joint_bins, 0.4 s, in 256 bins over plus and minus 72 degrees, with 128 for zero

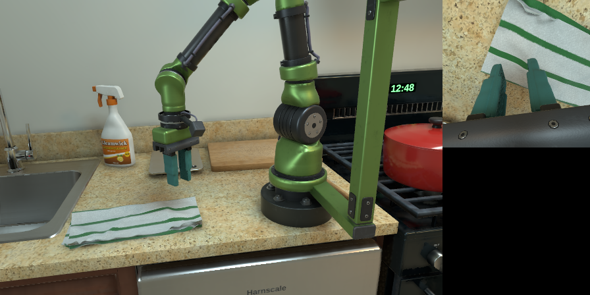R joints -22 3 -29 135 -11 49 29, 272 -30 97, 0 0 -100, 77 64 0, 28. Camera 271 681 394, -13 -94 -31, -99 15 -4

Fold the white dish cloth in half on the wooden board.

128 128 127 130 130 126 134 104
